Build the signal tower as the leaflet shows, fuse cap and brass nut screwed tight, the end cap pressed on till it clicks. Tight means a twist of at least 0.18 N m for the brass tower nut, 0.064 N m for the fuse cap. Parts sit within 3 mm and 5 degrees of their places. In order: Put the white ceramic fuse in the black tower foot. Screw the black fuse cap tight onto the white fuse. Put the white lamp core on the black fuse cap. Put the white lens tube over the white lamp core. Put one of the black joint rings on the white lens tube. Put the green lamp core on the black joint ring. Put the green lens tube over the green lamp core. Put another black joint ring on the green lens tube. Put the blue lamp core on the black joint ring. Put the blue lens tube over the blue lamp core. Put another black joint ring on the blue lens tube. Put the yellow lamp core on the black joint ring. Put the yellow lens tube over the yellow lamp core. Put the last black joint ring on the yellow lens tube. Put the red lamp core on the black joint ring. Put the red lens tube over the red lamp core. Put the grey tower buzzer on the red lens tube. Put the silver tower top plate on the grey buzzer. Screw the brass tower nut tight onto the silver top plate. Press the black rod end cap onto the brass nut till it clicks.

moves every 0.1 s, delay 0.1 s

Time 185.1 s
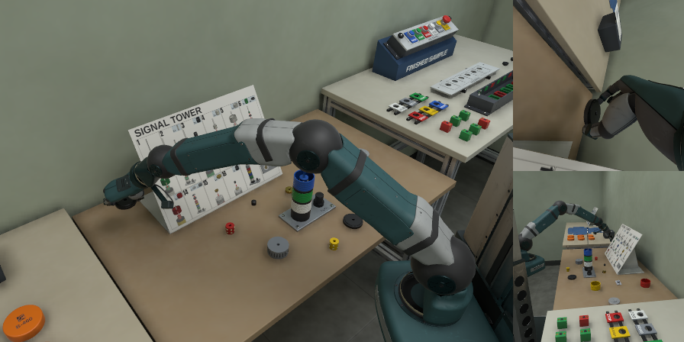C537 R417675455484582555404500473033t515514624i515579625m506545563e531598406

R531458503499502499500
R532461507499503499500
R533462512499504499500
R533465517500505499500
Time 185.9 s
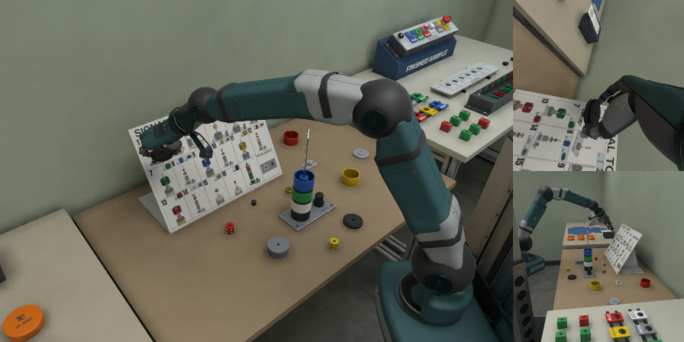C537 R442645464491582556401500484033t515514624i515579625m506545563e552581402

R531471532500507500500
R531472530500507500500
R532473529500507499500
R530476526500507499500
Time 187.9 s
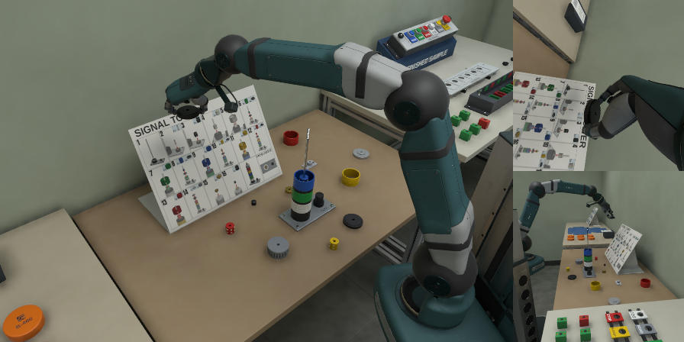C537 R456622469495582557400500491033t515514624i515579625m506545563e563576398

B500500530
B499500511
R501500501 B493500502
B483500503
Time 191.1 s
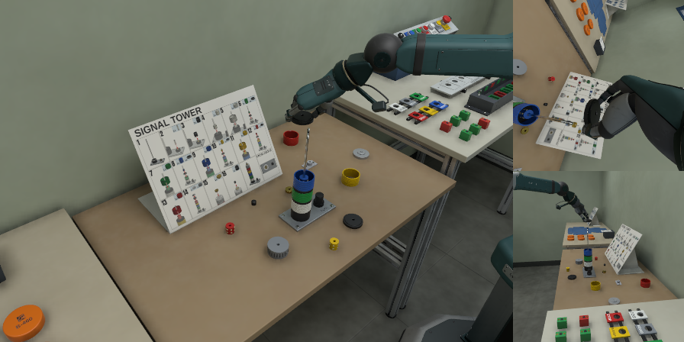C537 R529621465484582555404500472033t515514624i515579625m506545563e648574417

R507514506
R503512503
R501507501
R500503501
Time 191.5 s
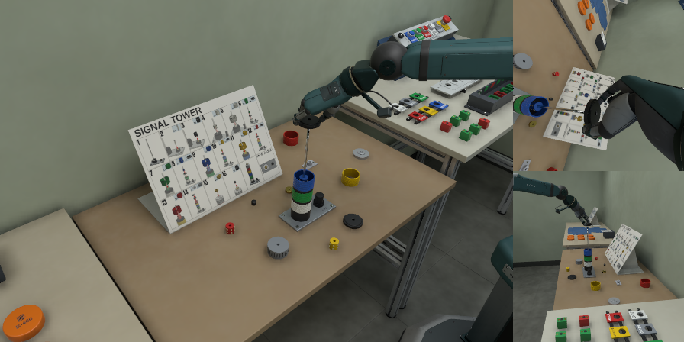C537 R532625467485582555404500473033t515514624i515579625m506545563e649574417

hold
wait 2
R500500499
R500502499
R500503499
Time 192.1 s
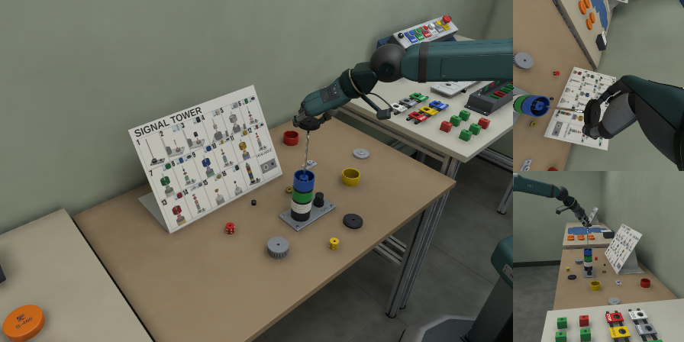C537 R532626467485582555404500473033t515514624i515579625m506545563e649574417

R500504500
R500505500
R500505500
R500505500
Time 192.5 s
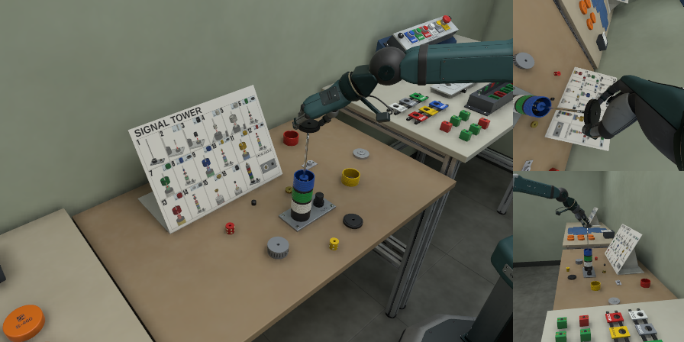C537 R532628467485582555404500473033t515514624i515579625m506545563e649574417

R500505500
R500504500
R500504500
hold
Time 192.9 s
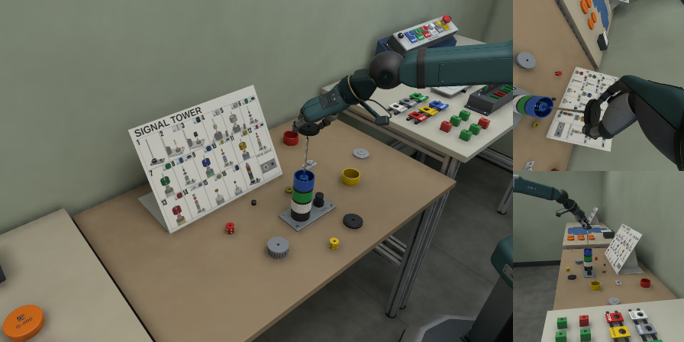C537 R532630467485582555404500473033t515514624i515579625m506545563e649574417

hold
hold
R500509500
R500521499
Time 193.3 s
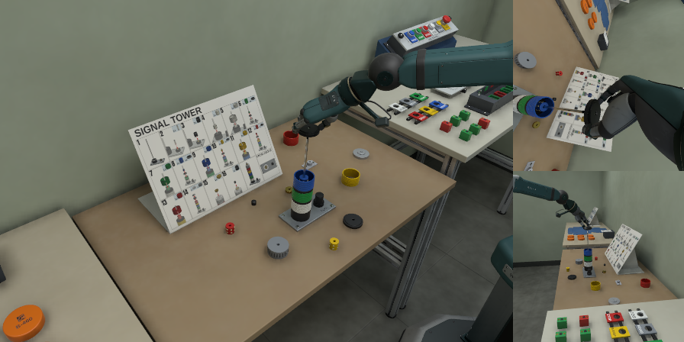C537 R532631467485582555404500473033t515514624i515579625m506545563e649574417

R500533499
R500542499
R499546500
R499546501
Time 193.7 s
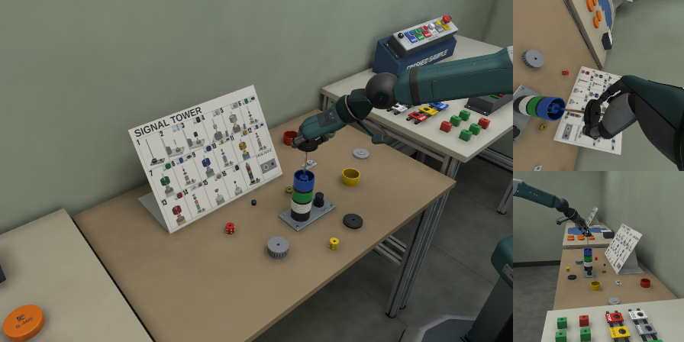C537 R532644467485582555404500473033t515514624i515579625m506545563e646575418

R500540501
R500533500
R500522500
R501515499
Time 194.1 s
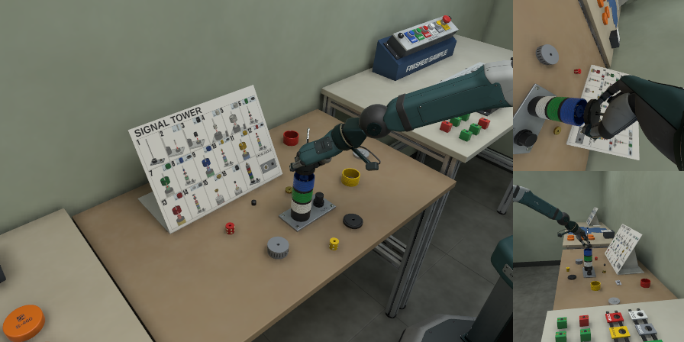C537 R532663467485582555404500473033t515514624i515578625m506545563e640578420

R501507499
R500502500
hold
hold
R500500499t501512499i501489499
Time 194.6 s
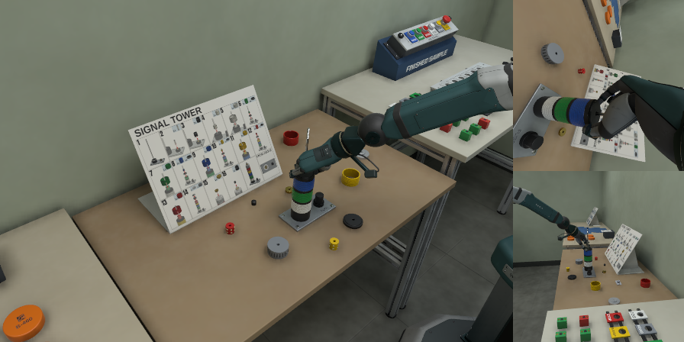C537 R532666467485582555404500473033t515514624i515578625m506545563e639578421

R500499498t500504500i500496500
R500499497t500499500i500501500
R501499496t500497500i500503500
R503497493500499500500t500495500i500505500
R505495488500498500500t501491500i501510500m500499505
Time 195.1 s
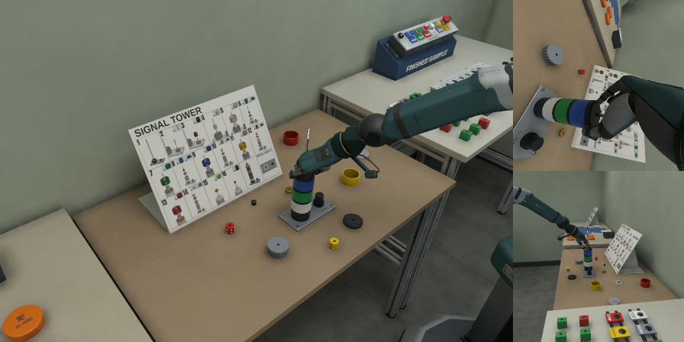C537 R532665466485582555404500473036t514512624i515580626m506545563e640578420

R508494480500497500500t500493500i500508500m500500506
R511497473500496500500t501496500i500504500m500500506
R515505469500495499500m500500506
R519514467500495499500m500499505
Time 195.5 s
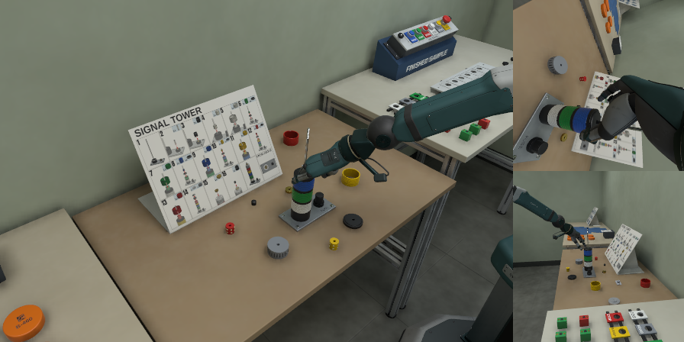C537 R535664458482582554405500469048t515504625i515589626m506545569e645575417

R522523467500495500500m500499504
R523528468500495500500
R522530472500495500500
R521530475500496499500
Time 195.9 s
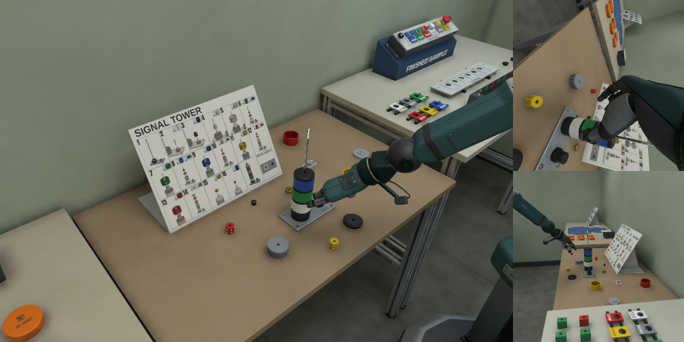C537 R546674443477582553408500461047t516504625i515589626m506543574e650573413

R518526479499497499500
R515523482499497500500
R512518486500497500500
R508514490
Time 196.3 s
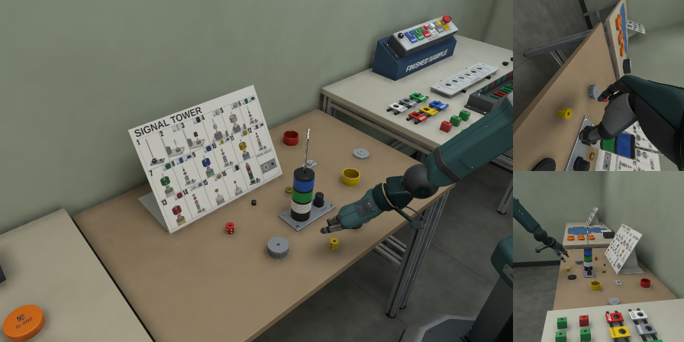C537 R552684435475582551410500457047t516504625i515589626m506543574e649574412

R504507495
R501502498
R500500499
hold
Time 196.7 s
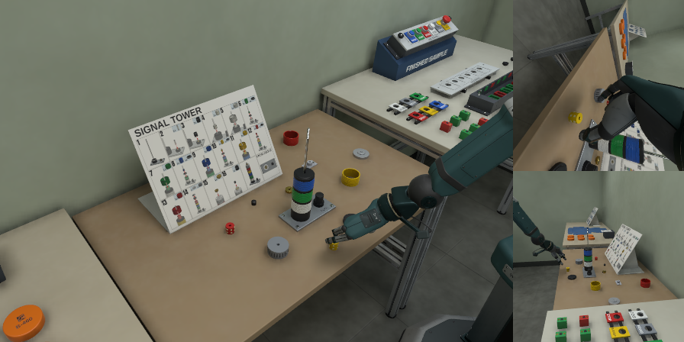C537 R555688433474582551411500455047t516504625i515589626m506543574e648574412

R500501500t500505500i500496500
R499506502t500511500i500490500
R497513505500501500500t500511500i500490500
R496519507500502500500t500510500i500490500
R496522509500502500500t500499500i500499500
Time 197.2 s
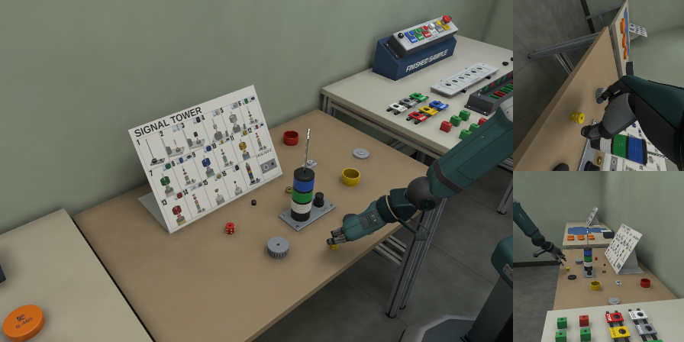C537 R554690434475582551410500456035t516513625i515581626m506543574e645575413

R496521509500502500500t500505499i501494499m500500499
R496519508t500502500i500496500m500500501
R497514506500501500500t500504500i500496500
R498509504t499500500m500500501
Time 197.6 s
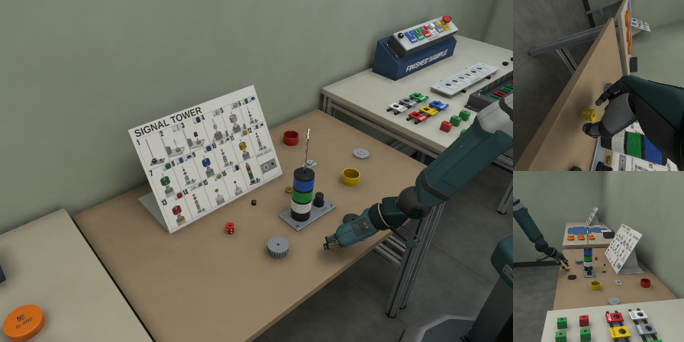C537 R552700437477582552409500458026t516518624i516574626m506543574e634580416

R500505502t500506499i500493499m500500499
Rt500502500i500499500m500500499
Rt500505500i500495499
Rt500499500i500503500m500500501
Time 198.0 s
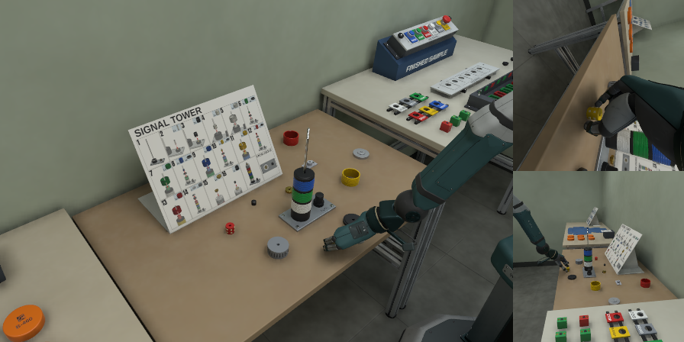C537 R552702438477582552409500459020t515522624i516570625m506543574e633580416

Rt500504500i500496500
Rt500504500
hold
Rt500504500i500495500
Rt500504500i500495500
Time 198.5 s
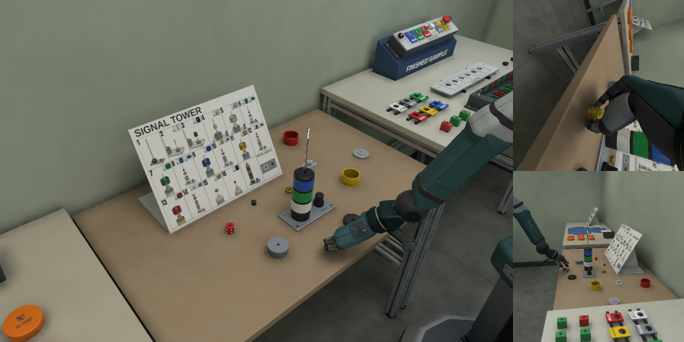C537 R552702438477582552409500459015t516525624i516567625m506543574e633580416

Ri500495500
Rt500504500i500495500
Rt500504499i500495498m500500499
Rt500509498i501490497m500500497
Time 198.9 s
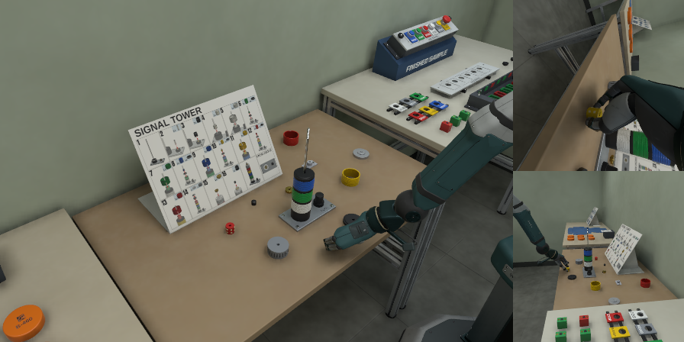C537 R552702438477582552409500459011t516528624i515563626m506543575e633580416

Rt501514496i502486495
R500498500i502488496m500500497
R499490500t501515496i502487496m500500497
R499481501m500500497
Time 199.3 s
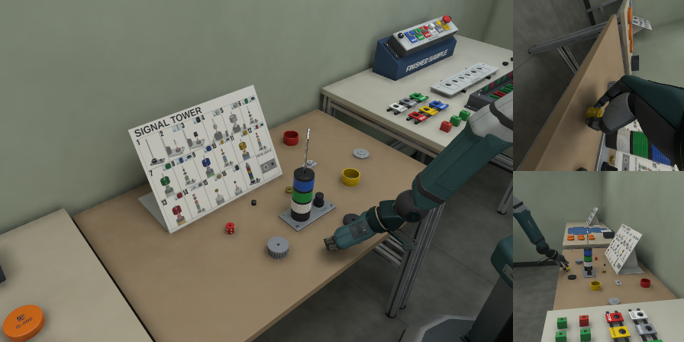C537 R552702438477582552409500459009t516529624i515562625m506543572e633580416

R498469503500501500500m500500497
R497459505i502486496m500500497
R496451506500501500500
R495447506500501500500m500500497
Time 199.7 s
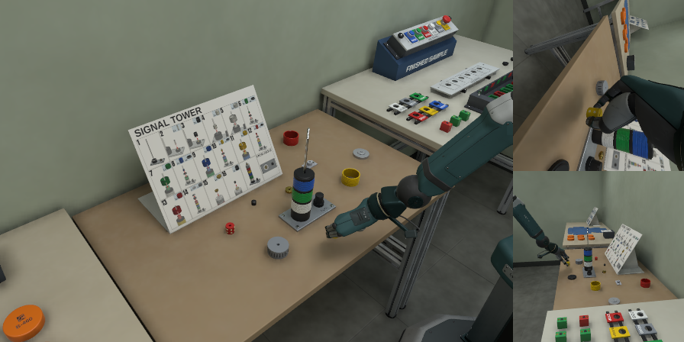C537 R551689439477582552409500459009t516529624i515562625m506544568e643576414

R494446507500501500500
R495448508500502500500m500500497
R496449509
R496449510500502500500
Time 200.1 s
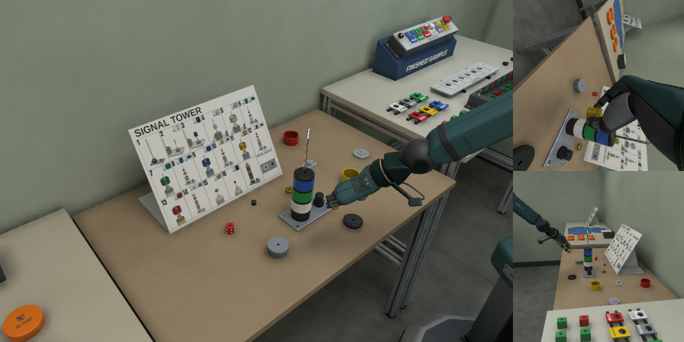C537 R549666442478582552408500461009t516529624i515562626m506544565e657572411

R496448511500502500500m500501499
R494448512500502500500
R489449514500502500500
R485451517500502500500
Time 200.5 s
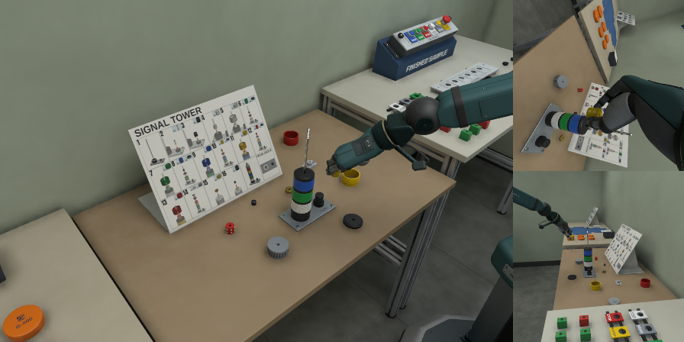C537 R547644446479582553407500464009t516529624i515562626m507544563e665570410

R483454521500503500500
R482458525500504500500
R481471528500504500500
R481485529500504500500
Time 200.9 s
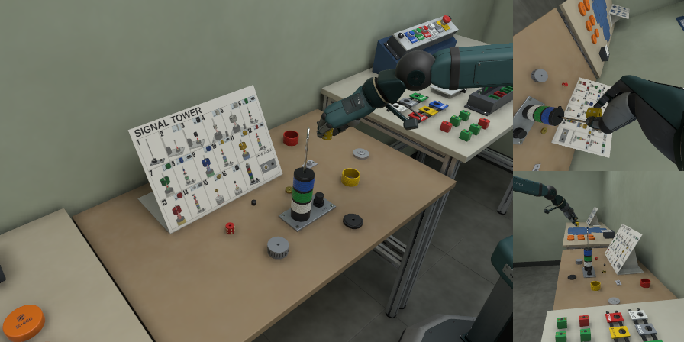C537 R539622456483583554405500469009t516529624i515562626m507545563e657572413

R483499525501503501500
R486510521501502501500
R491514513
R496514506500501500500
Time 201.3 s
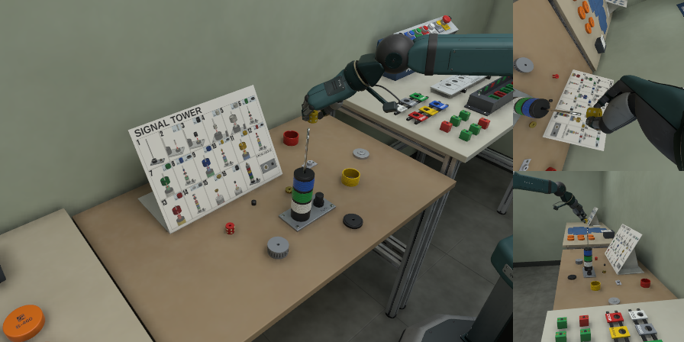C537 R533622465485582555404500472009t516529624i515562626m507545563e650574416

R500508501
R501503500
hold
hold
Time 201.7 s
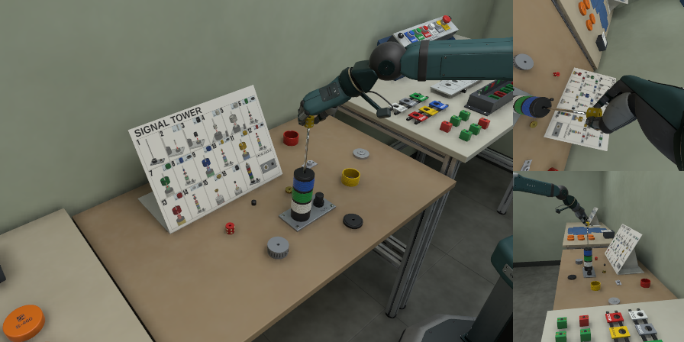C537 R532625467485582555404500473009t516529624i515562626m507545563e649574417

hold
R500501500
R500503500
R501504500
R501504500
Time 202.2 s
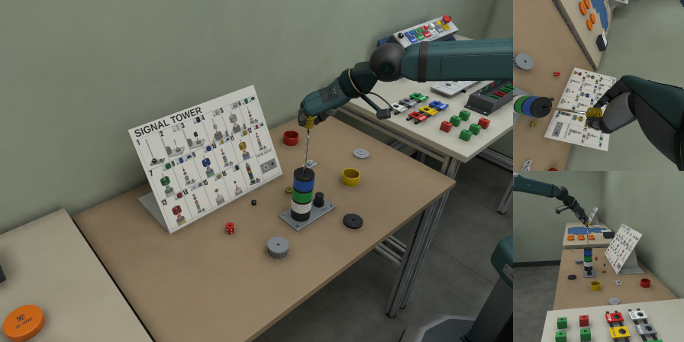C537 R532626467485582555404500473009t516529624i515562626m507545563e649574417

R500504500
R500505500
R500506500
R500506500
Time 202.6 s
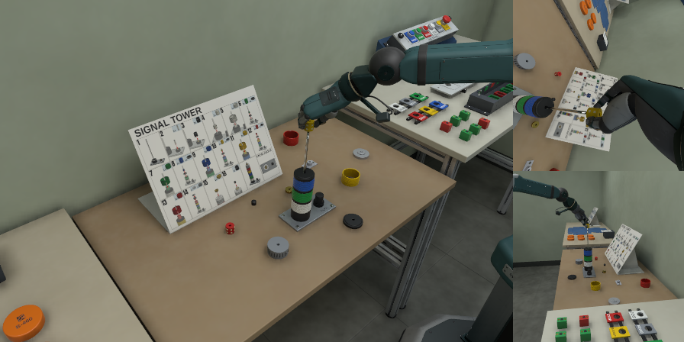C537 R532628467485582555404500473009t516529624i515562626m507545563e649574417

R500505500
R500505500
hold
hold
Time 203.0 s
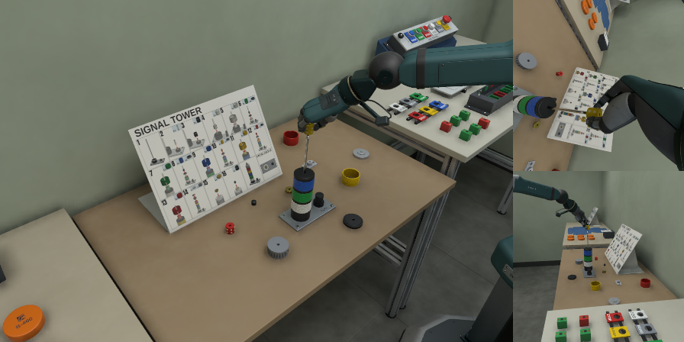C537 R532631467485582555404500473009t516529624i515562626m507545563e649574417

hold
R500508500t500514496
R500518500
R500529500
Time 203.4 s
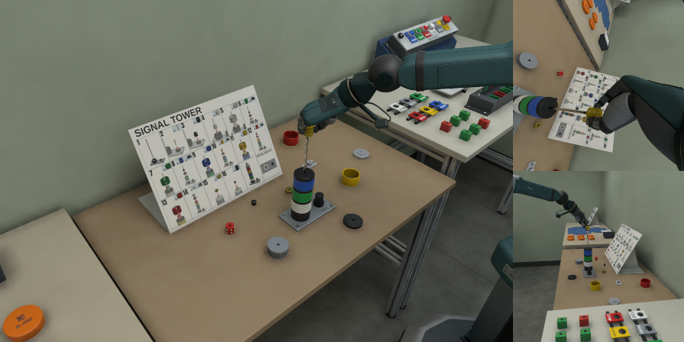C537 R532633467485582555404500473009t515529624i515562626m507545563e648574417

R500537500
R499541500
R500542500
R500537500
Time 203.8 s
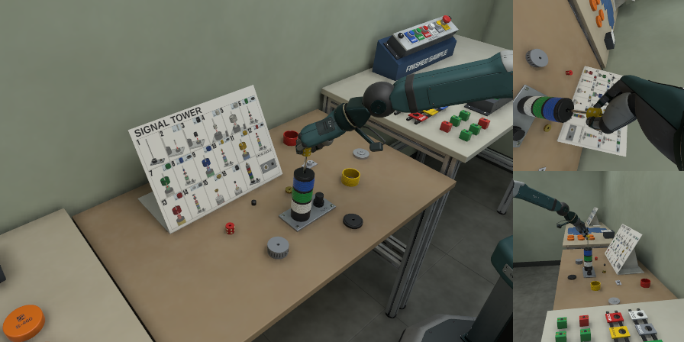C537 R532649467485582555404501473009t515529624i515562626m507545563e645575418

R500529500
R500520499
R500513499
R500507500
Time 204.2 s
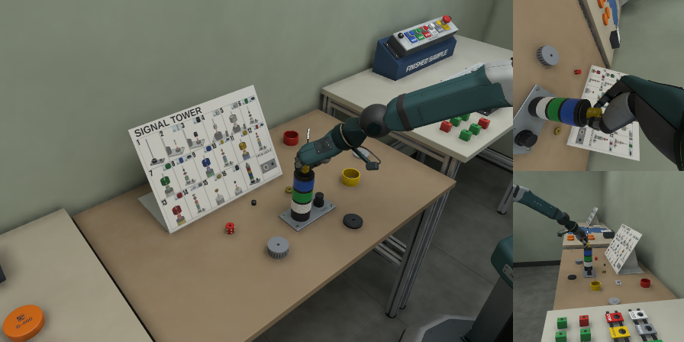C537 R532661467485582555404500473009t515529624i515562626m507545563e641577420

hold
hold
R500500499t501510497i502489496
R500500498t500504499i500496499
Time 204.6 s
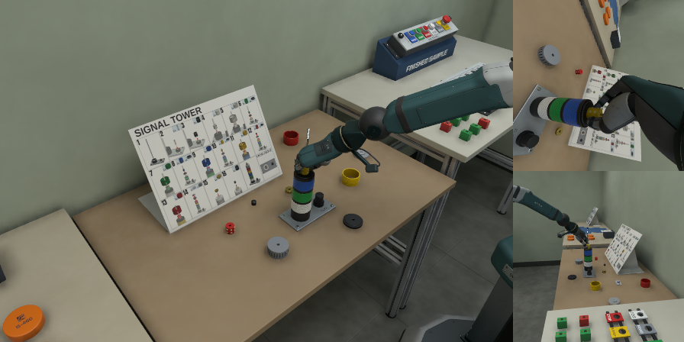C537 R532662467485582555404500473009t515529624i515562626m507545563e641577420

R501499498t500499500i500501500
R501498496500499500500t500497500i500503500
R503496492t501495500i500505500
R507494488500498500500t501484500i500517500m500500502
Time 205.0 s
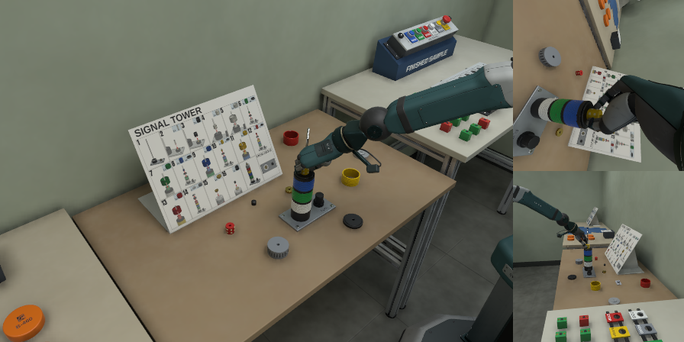C537 R532661465485582555404500472014t515526624i515565625m507545563e642577419

R515494487t501478500i500524500m500499507
R523496489t500482500m500498508
R531500497500502500500t500490500m500499507
R537505506500504500500m500500505
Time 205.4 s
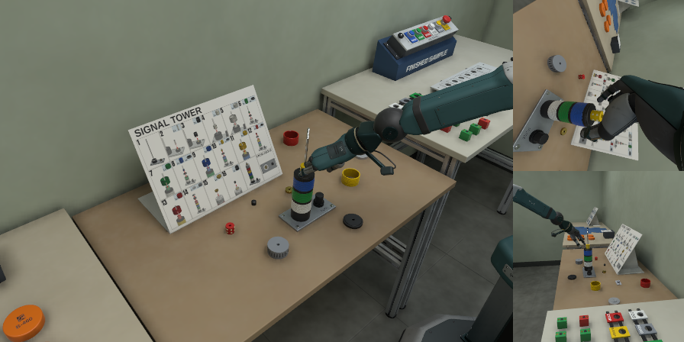C537 R540659461484582555404500471044t515506624i515587626m507543570e648574416

R537512517500506500500
R534518527500508500500
R530522534500509500500
R527523538500510500500
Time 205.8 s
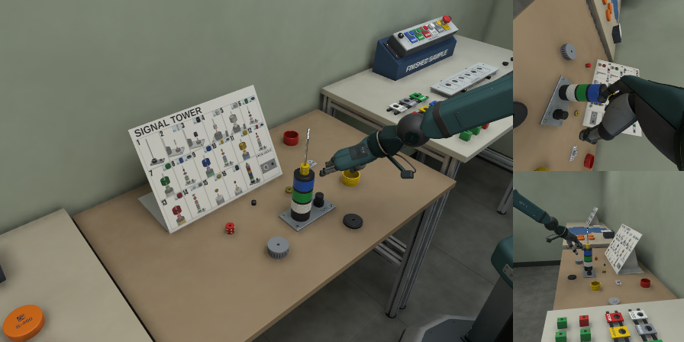C537 R555665469489582556402499481047t515504625i515589625m507543574e656572415

R525523540500510500500
R523523542500510499500
R522524542500510499500
R520523541500509500500
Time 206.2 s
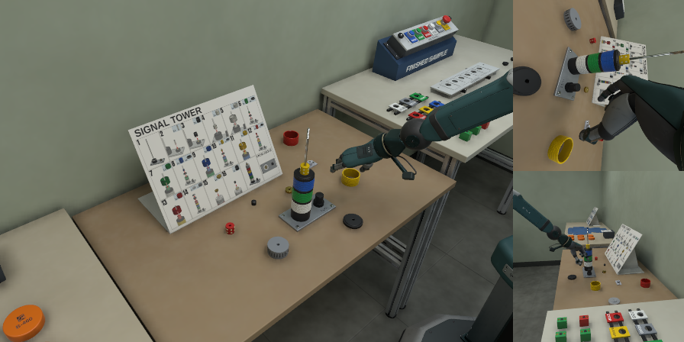C537 R566675485497582557400500496047t515504625i515589625m507543574e653573420

R517520536501508500500
R514516530501506500500
R511513523500505500500
R508509516500504500500
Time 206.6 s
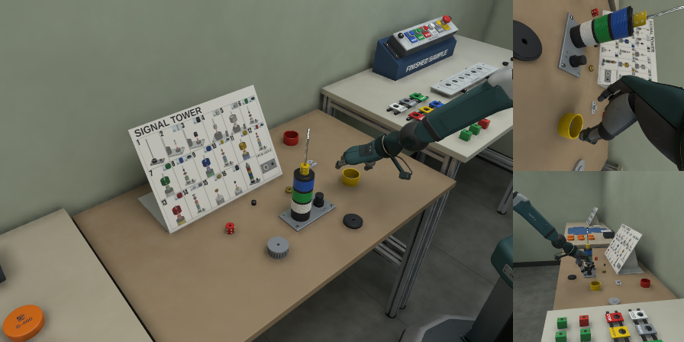C537 R573684499504582557400500507047t515504625i515589625m507543574e648576428

R505504509
R502501504
hold
hold
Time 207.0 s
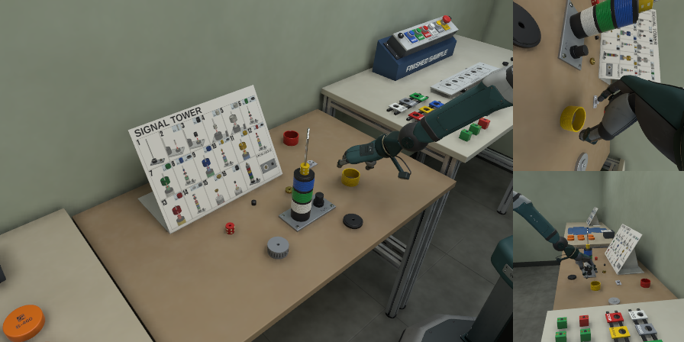C537 R574685502505582557400500509047t515504625i515589625m507543574e647578431

R501506502
R501512504500501500500
R501519507
R501522509500502500500
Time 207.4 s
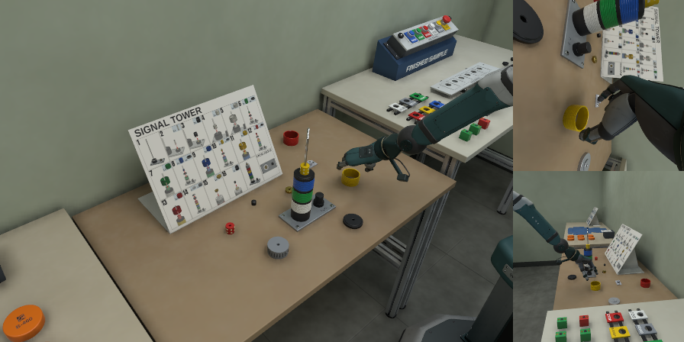C537 R575689503506582557401500510047t515504625i515589625m507543574e646579432

R502521510
R502518509500501500500
R501514507500501500500
R501509505
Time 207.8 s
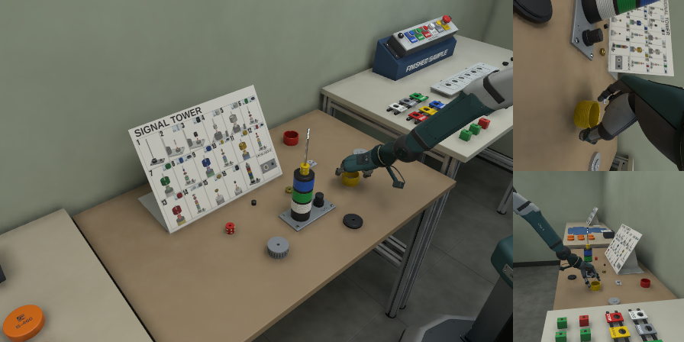C537 R575698507507582556401500513047t515504625i515589625m507543574e641583438

R501504502
R500501501500500500500
R500500500
hold
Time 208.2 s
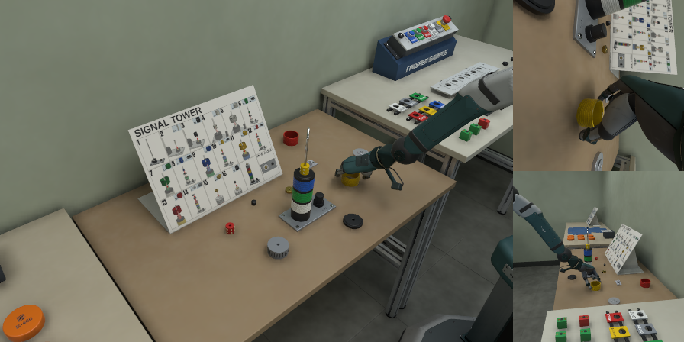C537 R575699508508582556401500513047t515504625i515589625m507543574e639584440

Rt500504500i500495500
hold
Rt500504500
Rt500504500i500495500
Ri500495500
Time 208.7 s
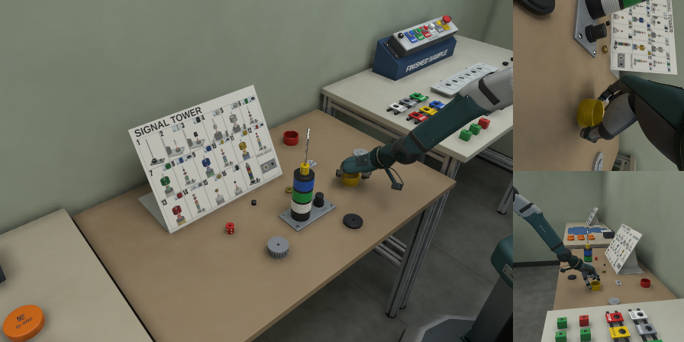C537 R575699508508582556401500513041t515508625i515584625m507543574e639584440

Rt500503500i500495500
Rt500504500i500495500
Ri500495500
Rt500502500i500497500
Rt500507499i500492499m500500498
Rt500513499i501487498m500500497
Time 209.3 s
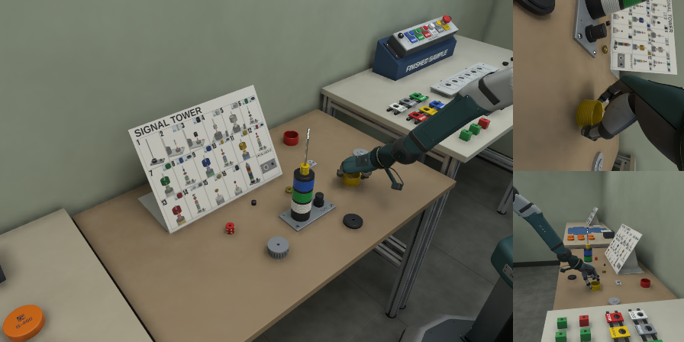C537 R575699508508582556401500513035t515511625i515579626m507543574e639584440

Rt501514499i502486498m500500497
R500498500t501516498i502484497m500500497
R500491500m500500497
R498481499m500500497
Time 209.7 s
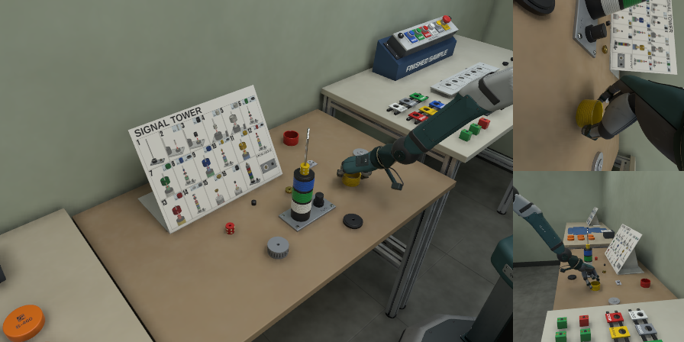C537 R575699508508582556401500513033t515512624i516577625m507543571e640584440

R494470495500499500500i501485498m500500497
R490460492500498500500
R488454488500497500500m500500497
R487452486500496500500
